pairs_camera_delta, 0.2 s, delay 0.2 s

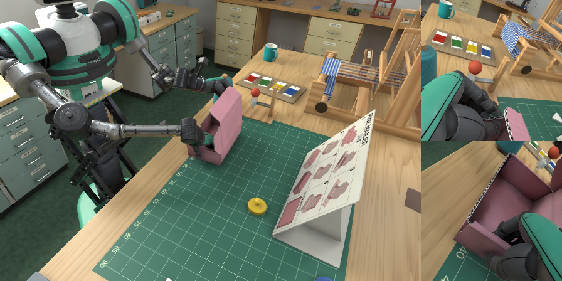R -41 56 1035, -3 76 64, 43 -57 70, 3, tips 15 49 123, 21 67 125, 4 68 125, -12 67 121, -28 88 110. L 93 -167 1069, 77 63 11, -36 58 -73, 1, tips 13 -38 125, 21 -52 126, 2 -55 125, -13 -57 123, -27 -50 110. Base. Camera 1615, 3 -77 -64

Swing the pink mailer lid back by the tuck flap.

R: position x=+0 y=+0 z=+0 rotation rx=-0.1 ry=+0.2 rz=+0.2 grip=-3 thumb thumb_x=+6 thumb_y=+36 thumb_z=-24 index index_x=-1 index_y=-22 index_z=-8 middle middle_x=+0 middle_y=-7 middle_z=-2 ring ring_x=+0 ring_y=-8 ring_z=-3 little little_x=+0 little_y=+0 little_z=+0 | L: position x=-17 y=-40 z=+7 rotation rx=+6.1 ry=+5.9 rz=+8.2 grip=+15 thumb thumb_x=+2 thumb_y=+9 thumb_z=-1 index index_x=+0 index_y=-12 index_z=+0 middle middle_x=+0 middle_y=-10 middle_z=+0 ring ring_x=+0 ring_y=-8 ring_z=-1 little little_x=+0 little_y=-13 little_z=+0 | base forward=+0 left=+0 turn_left=+0.0
